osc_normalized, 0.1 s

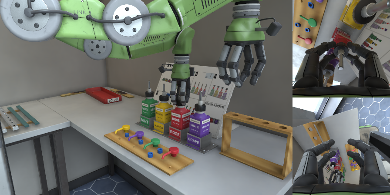R 472 -339 1100, 0 0 -100, -100 10 0, 32, tips 18 -24 146, 18 24 146, -18 24 146, -18 -24 147. L 550 -21 958, 0 1 -100, 83 56 0, 27, tips 18 21 146, 18 -21 146, -18 -21 146, -18 21 146. Base. Camera -41 -700 1220, 51 82 -27, 84 -54 -3

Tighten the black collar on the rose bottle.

[0.000, 0.000, 0.000, 0.000, 0.000, 0.000, 0.49, 0.000, 0.000, 0.000, 0.000, 0.000, 0.000, 0.000, 0.000, 0.000, 0.000, 0.000, 0.000, -0.003, -0.002, -0.005, 0.001, 0.001, -0.154, 0.68, 0.000, 0.020, 0.012, 0.000, -0.047, 0.018, 0.000, -0.034, 0.018, 0.000, 0.044, 0.018, 0.000, 0.000, 0.000]
